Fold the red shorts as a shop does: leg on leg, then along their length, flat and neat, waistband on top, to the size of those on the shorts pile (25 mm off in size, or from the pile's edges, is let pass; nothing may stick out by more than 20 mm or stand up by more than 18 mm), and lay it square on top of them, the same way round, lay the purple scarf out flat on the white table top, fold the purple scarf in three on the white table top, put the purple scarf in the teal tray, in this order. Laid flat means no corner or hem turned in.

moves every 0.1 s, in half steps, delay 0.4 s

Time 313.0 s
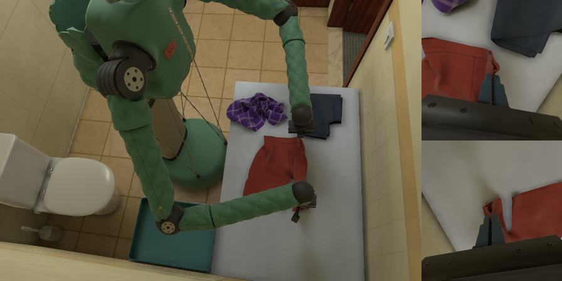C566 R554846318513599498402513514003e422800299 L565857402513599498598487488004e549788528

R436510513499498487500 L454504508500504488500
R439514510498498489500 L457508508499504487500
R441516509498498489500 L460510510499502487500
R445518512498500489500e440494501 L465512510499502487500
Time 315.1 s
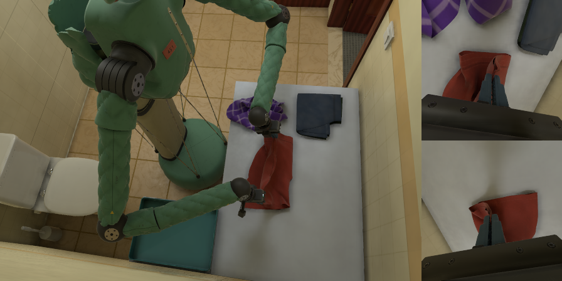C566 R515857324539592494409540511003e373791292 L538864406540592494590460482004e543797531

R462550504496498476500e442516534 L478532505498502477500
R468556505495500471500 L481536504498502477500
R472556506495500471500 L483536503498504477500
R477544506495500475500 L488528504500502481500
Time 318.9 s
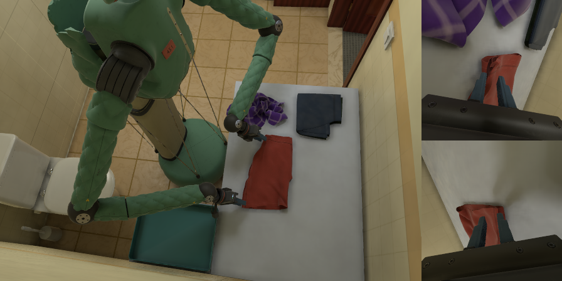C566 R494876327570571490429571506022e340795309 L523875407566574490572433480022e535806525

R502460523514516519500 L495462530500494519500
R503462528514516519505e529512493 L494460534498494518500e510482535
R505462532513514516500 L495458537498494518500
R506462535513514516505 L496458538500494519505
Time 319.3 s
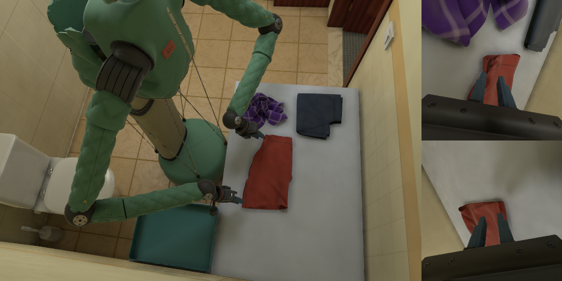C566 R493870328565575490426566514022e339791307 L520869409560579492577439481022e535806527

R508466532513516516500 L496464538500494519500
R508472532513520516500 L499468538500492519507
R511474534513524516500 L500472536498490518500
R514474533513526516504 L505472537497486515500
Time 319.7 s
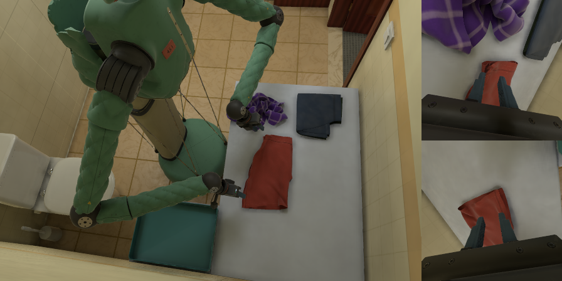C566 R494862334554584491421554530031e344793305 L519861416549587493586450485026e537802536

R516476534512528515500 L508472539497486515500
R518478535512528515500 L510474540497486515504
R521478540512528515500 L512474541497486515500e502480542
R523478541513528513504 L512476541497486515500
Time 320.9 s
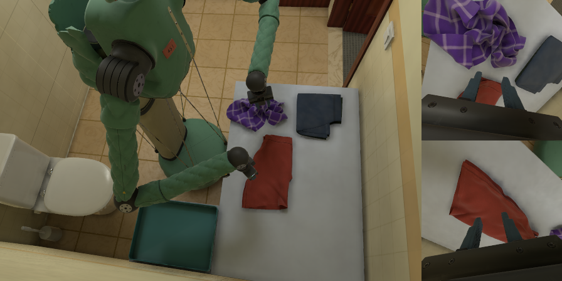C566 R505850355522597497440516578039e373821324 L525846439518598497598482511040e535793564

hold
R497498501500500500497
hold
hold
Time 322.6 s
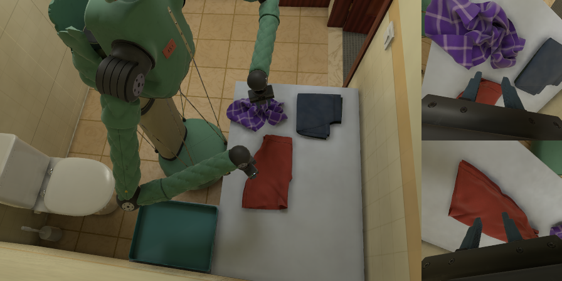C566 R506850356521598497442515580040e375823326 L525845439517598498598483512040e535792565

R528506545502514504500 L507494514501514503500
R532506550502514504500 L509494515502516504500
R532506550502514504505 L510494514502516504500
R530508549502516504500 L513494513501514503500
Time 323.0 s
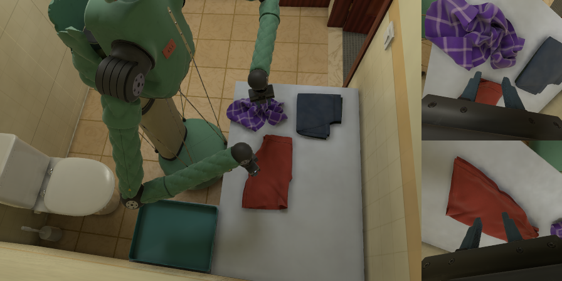C566 R508850360520598497445514582040e378825328 L526845440516599497598484508044e535791566

R530508546502516504500 L514494512501514503500
R531506544502516504497e553526554 L513494513502516504500
R528508542502516504500 L514494512502516504500
R524510540502516504500 L517494511502516504500
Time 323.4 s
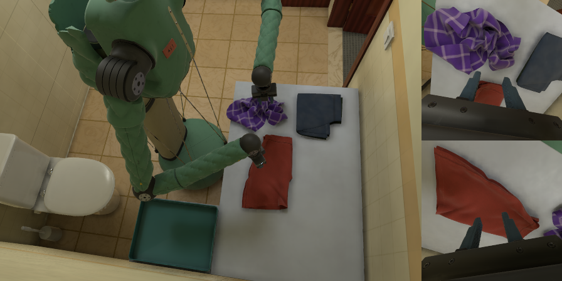C566 R515852370516599496454511588045e388832338 L528844443513599497599487497044e536787569

R525512538502514504500 L518494509502516504505
R524512537502514504500 L518496509502514504500
R520512535502516504500 L519496508502514501500
R520510532502516504500 L519494508502516501500
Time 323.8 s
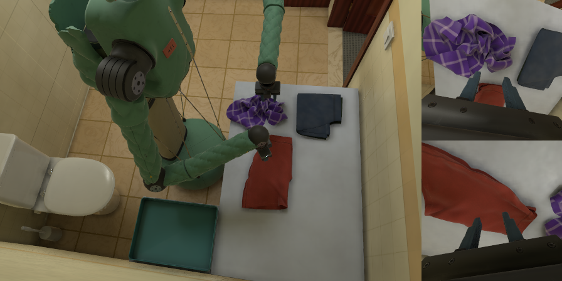C566 R522855379512599496464508593042e397837349 L532844446510599497598489485044e538783572

R521512530502516504505 L519494508502516504500
R519514526502514504500 L520496506502516504500
R516516527502514504500 L523498505502516504500e513480502
R514516526502516504497 L521496504501514503500
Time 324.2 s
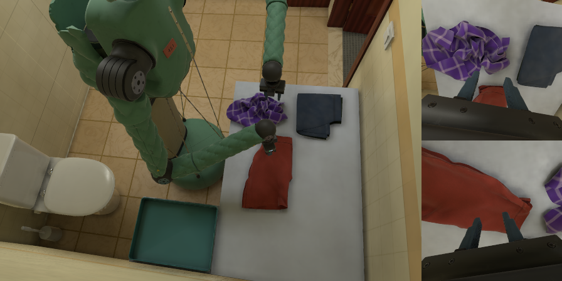C566 R528858387509600497475505597042e405840358 L537843448508600497596492474049e539779574

R514516523502516504500 L522496503501514503500
R513514520502516504500 L521496504502516504500
R512514518502516504500 L524494504503516502500
R511516517502514504503 L522496503503516502500
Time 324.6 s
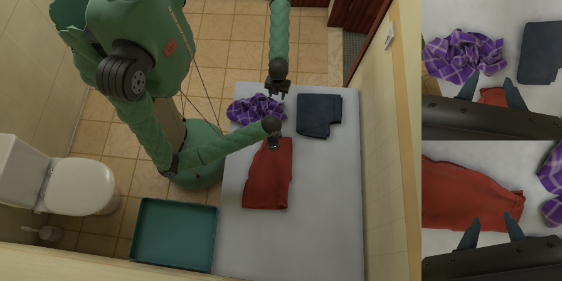C566 R532861393505600497486503599047e410842367 L542843450504600498592495462049e541775575

R509516515501514503500 L522498503501518503504
R507516514501512503500 L525498502501520503500
R507518512502510501496 L528496501502524501500
R506520509500508500500 L529498500500530500497
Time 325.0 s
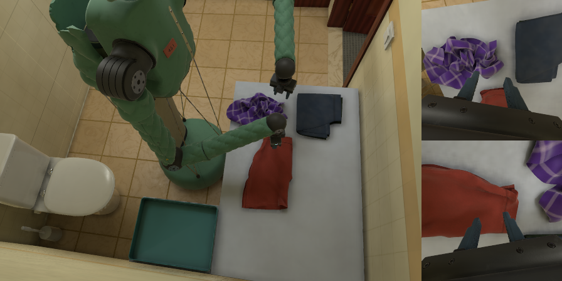C566 R535865398501600499498501600044e414844375 L547843450502600499588498452049e543772575

R506522509500506500500 L531498501500534500500
R506522509500504500500 L535498501501534498507
R506522506501504498500 L538496501501534498514
R506524506501504498500 L537496498500534500500
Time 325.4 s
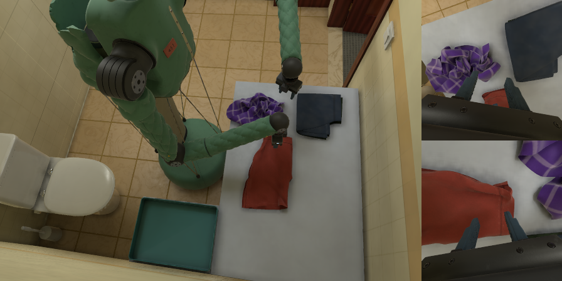C566 R538870401499600499506501600050e416844380 L553843451500600500578500438053e545769575

R504524505500506500500 L540494497500532500486
R502522504 L538496496500532500500
R501518503500504500500 L531496496500528500500
R499514502 L523496498500520500500
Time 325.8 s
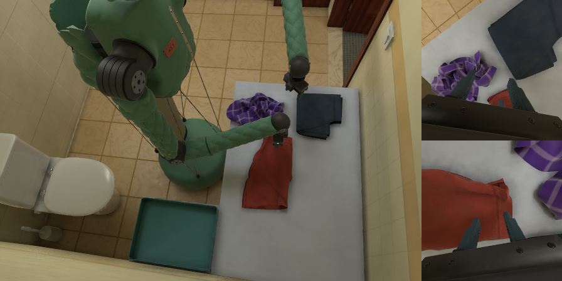C566 R540875403500600500510500600046e417845383 L562843451500600500559500420064e547766574

R500506500 L511496498501510498500
L503498499501504498500
R498498499 L498498499
Le503496495
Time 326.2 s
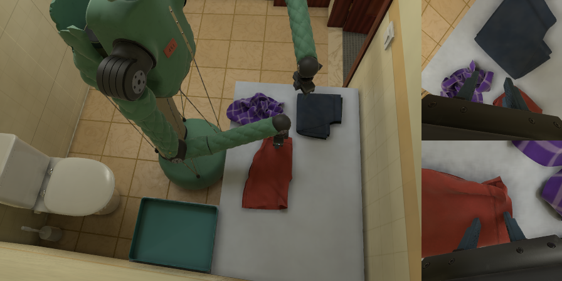C566 R541880404499600500513501599046e417845385 L570843451500600500541500409050e549763573

L497496498
hold
hold
hold
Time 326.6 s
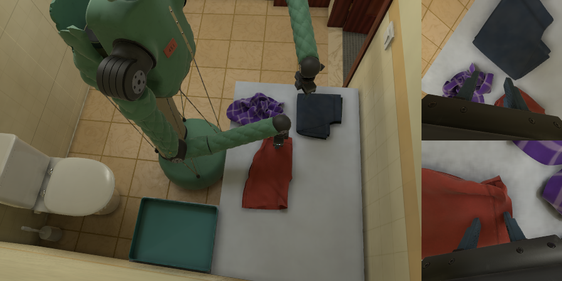C566 R541881404499600499513501599046e417845385 L571843451500600500538500407050e550762572

R497498498 L498496496
hold
L497496498
hold
R498496499
hold
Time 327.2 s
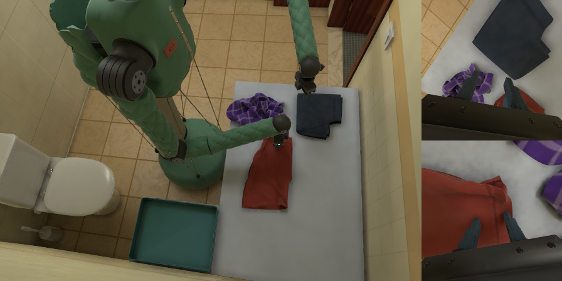C566 R541881404499600499513501599046e417845385 L571843451500600500538500407050e550761572

R498500499
R497504498
R497504498
R498504499
R498504499
R498504499
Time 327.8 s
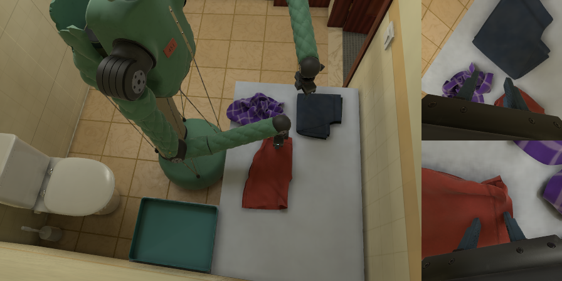C566 R541881404499600499513501599046e417845385 L571843451500600500538500407050e550761572

R497504498
R498504499
R498504499
R497504501
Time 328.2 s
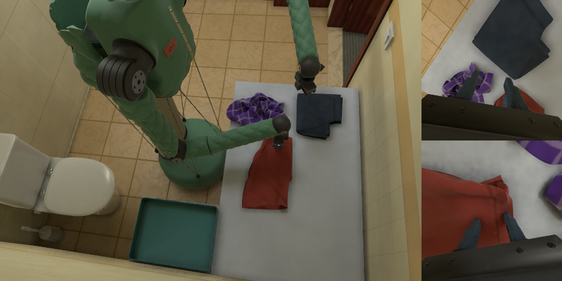C566 R541883404499600499513501599046e417845385 L571843451500600500538500407050e550761572

hold
hold
hold
R497502498500500500490
hold
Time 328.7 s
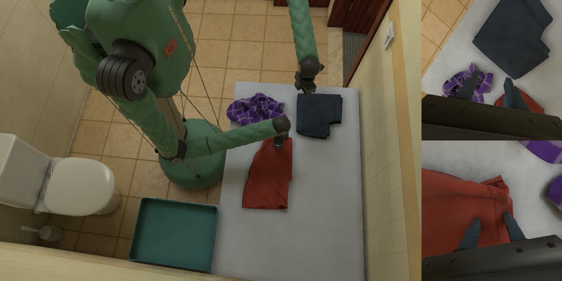C566 R541884404499600500513500599046e416845385 L571842451500600500538500407050e550761572

hold
R498504499498500499500
R497504498498500499497
hold
R497504498500500500490
hold
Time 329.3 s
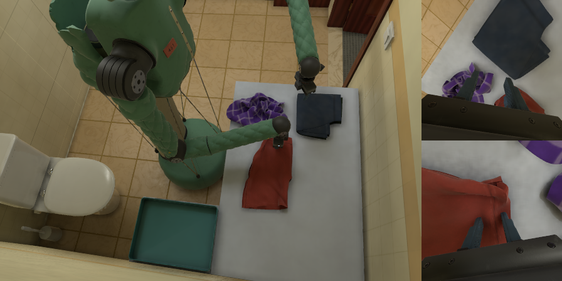C566 R541884404499600500513500599036e416845385 L571843451500600500538500407050e550762572

R497504498499500502497
hold
R496502499498500499490
hold
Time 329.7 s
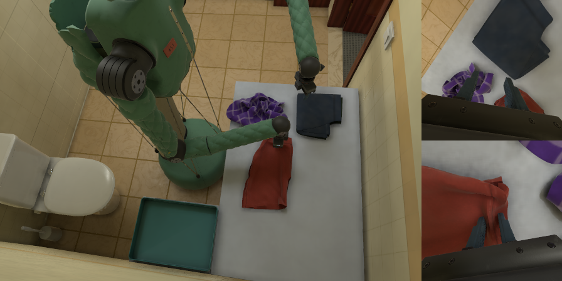C566 R541884404500600500513500599025e416845385 L571843451500600500538500407050e550762572

R497504498500500500497
hold
R497504498500500500494
R497504498500500500494
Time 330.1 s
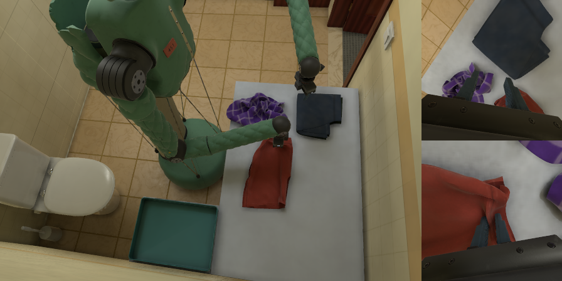C566 R541884404500600500513500599014e416845385 L571843451500600500538500407050e550762572

hold
hold
hold
hold
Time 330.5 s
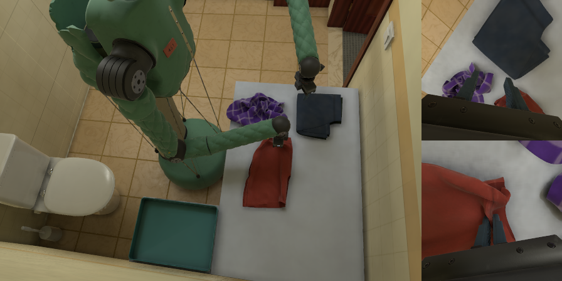C566 R541884404500600500513500599007e416845385 L571842451500600500538500407050e550762572

hold
hold
R497502498
hold
R498504499
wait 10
R496502499
hold
R498504499
hold
hold
hold
hold
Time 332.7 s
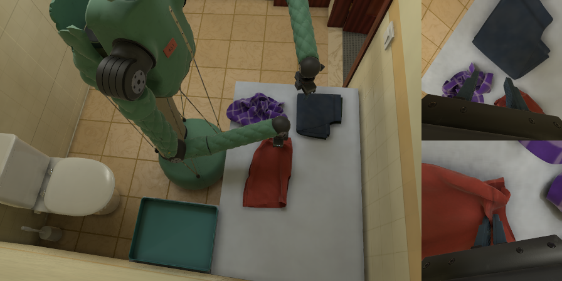C566 R541884404500600500514500599006e416845385 L571843451500600500538500407050e550762572

hold
hold
hold
hold
hold
hold
hold
hold
R496502499
hold
R497504498
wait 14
R498490499 L497496498
R497482498
R496470495497502501500
R495458490
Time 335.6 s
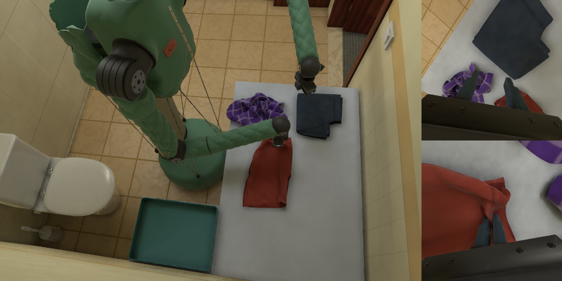C566 R541884404500600500514500599006e416845385 L571843451500600500538500407050e550762572

R495448485
R493450481
R495450475
R497454472
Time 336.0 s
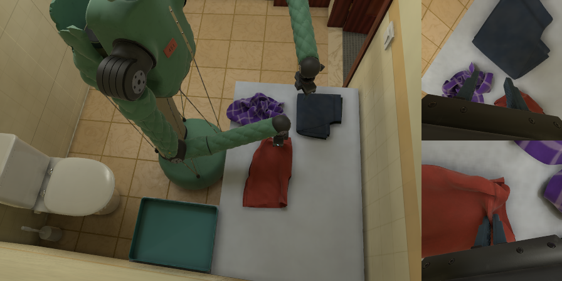C566 R541879403499600499514501599006e416845385 L571842450500600500538500407050e550762572

R495454468
R492456464
R492458461503500499500
R492464461506500499500
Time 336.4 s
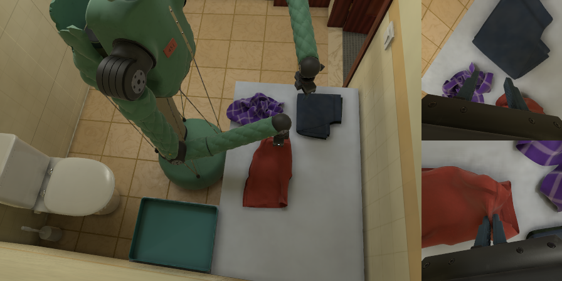C566 R540869398500600499514501599006e417844382 L571842451500600500538500407050e550761572

R492468461507500500500
R494472465507500500500
R495478471506500499500
R494484477506500499500
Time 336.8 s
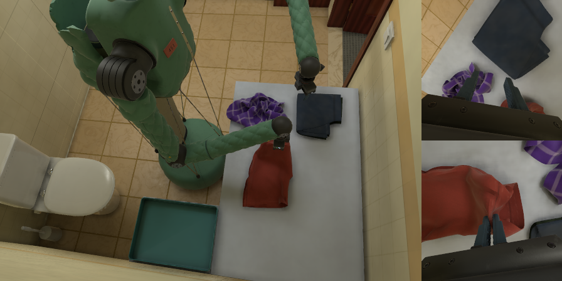C566 R539860391500600500514500599006e418843378 L571842450500600500538500407050e550761572

R494492487
hold
hold
hold
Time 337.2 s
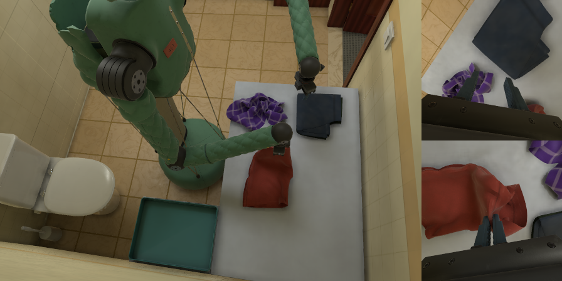C566 R538855384501600505514495599006e418843375 L571842450500600500538500407050e550761572

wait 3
R497492491503500499500
R494486480506500499500
R492480464511500498500
R488478452516500498500
R488478445518500498500e499488447
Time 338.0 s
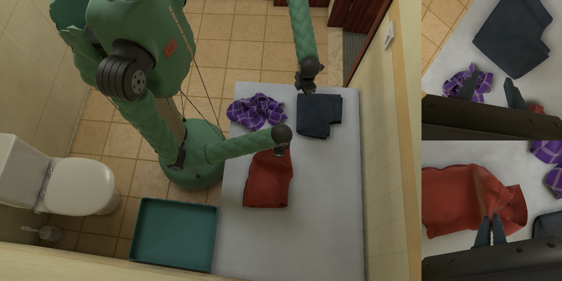C566 R538855383500600506514494599006e418843374 L571842451500600500538500407050e550761572

R489482443518498498500e494478410
R489484436517500497500e490472395
R489486433517500497500e485466395
R489488436518500498500e485462395
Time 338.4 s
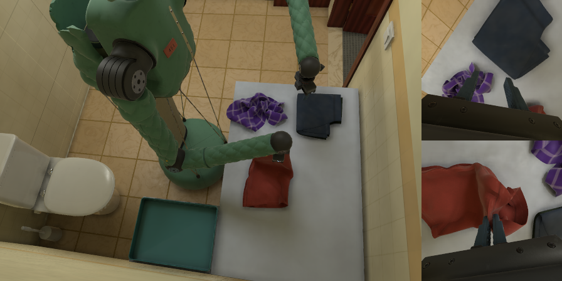C566 R537852376501599513514487598006e417843372 L571842451500600500538500407050e550761572

R489490436518500498500e486458398
R490496434518500498500e482454400
R491504437518500498500e482452410
R491508437518500498500
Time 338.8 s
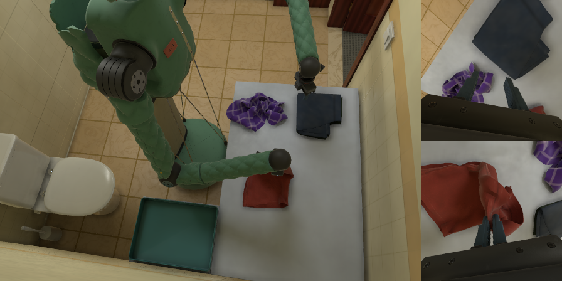C566 R535849363504597525513474596006e413837352 L571842450500600500538500407050e550761572

R491512437519500496500
R489520443519500496500
R490526446519500496500
R489530447521500497500
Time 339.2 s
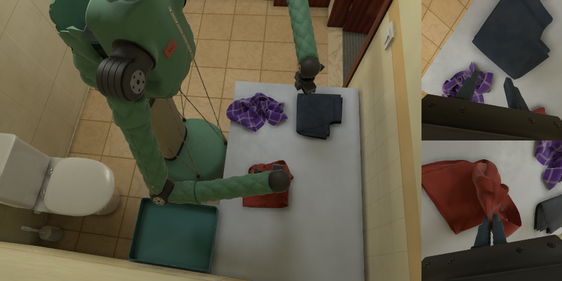C566 R533849350505592538513462592006e407828331 L571842450500600500538500407050e550761572

R491532451520500499500
R492536457518502498500
R495536463517502497500
R496530473514500497500
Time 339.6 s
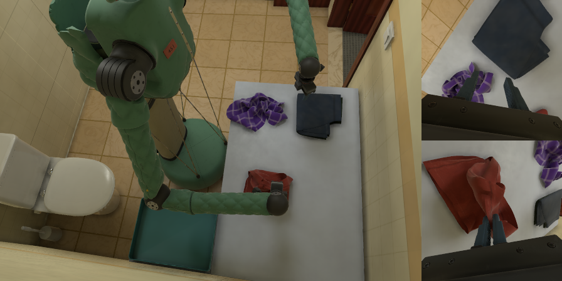C566 R531853337507586551512449585006e403826327 L571842450500600500538500407050e550761572

R497520483511500498500
R497510493
hold
hold
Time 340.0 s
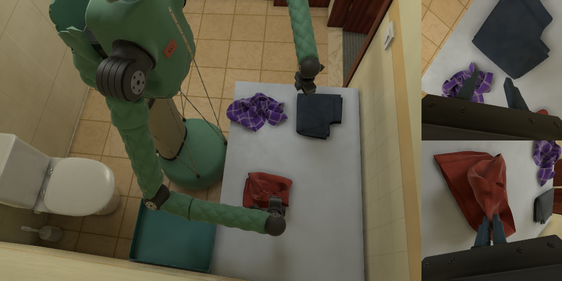C566 R530861327509577563511437577006e403826327 L571842450500600500538500407050e550761572

hold
hold
hold
hold
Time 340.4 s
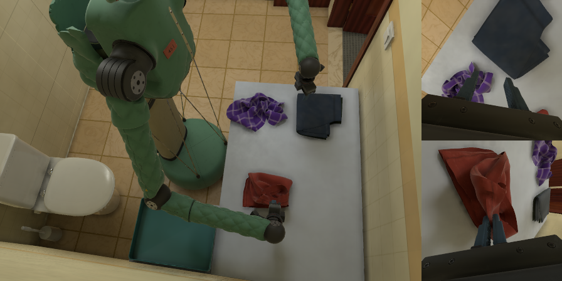C566 R530865325510574567510433573006e403826327 L571842450500600500538500407050e550761572

R498496503
hold
hold
hold
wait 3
